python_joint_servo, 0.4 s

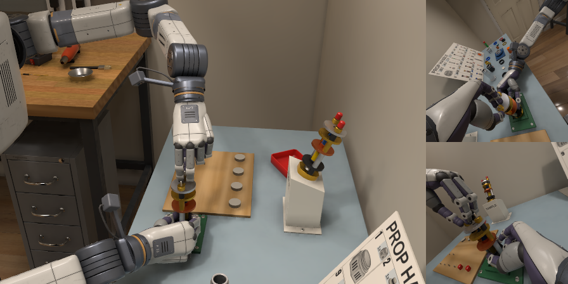R joints 22 50 -41 106 95 -16 27, 539 -107 864, 5 93 -36, 99 -1 12, 8, tips 22 30 124, 17 63 125, 6 43 72, -10 40 65, -21 39 58. L joints 98 19 -97 87 106 -49 -13, 539 -80 965, 0 -2 -100, -21 98 -2, 14, tips 15 -33 124, 24 -62 126, 6 -62 125, -10 -41 57, -22 -42 52. Torso joints 628. Base. Camera 677 -840 1475, -9 86 -50, 99 11 1
right.servo_j([0.377, 0.878, -0.714, 1.856, 1.651, -0.275, 0.475])
right.gripper.move(0.008)
right.move_thumb(0.022, 0.030, 0.124)
right.move_index(0.017, 0.063, 0.125)
right.move_middle(0.006, 0.043, 0.072)
right.move_ring(-0.010, 0.040, 0.065)
right.move_little(-0.021, 0.039, 0.058)
left.servo_j([1.716, 0.329, -1.687, 1.526, 1.853, -0.861, -0.229])
left.gripper.move(0.014)
left.move_thumb(0.015, -0.033, 0.124)
left.move_index(0.024, -0.062, 0.126)
left.move_middle(0.006, -0.062, 0.125)
left.move_ring(-0.010, -0.041, 0.057)
left.move_little(-0.022, -0.042, 0.052)
torso.move(0.628)
base.move(0.000, 0.000, 0.000)

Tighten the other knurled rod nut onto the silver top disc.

right.servo_j([0.374, 0.867, -0.725, 1.832, 1.651, -0.288, 0.459])
right.move_thumb(0.015, 0.030, 0.124)
right.move_index(0.015, 0.063, 0.125)
right.move_ring(-0.010, 0.040, 0.064)
left.servo_j([1.884, 0.294, -1.882, 1.710, 1.382, -0.783, 0.783])
left.gripper.move(0.007)
left.move_thumb(0.015, -0.036, 0.125)
left.move_index(0.024, -0.056, 0.126)
left.move_middle(0.006, -0.057, 0.125)
left.move_ring(-0.010, -0.040, 0.066)
left.move_little(-0.021, -0.039, 0.060)
torso.move(0.630)
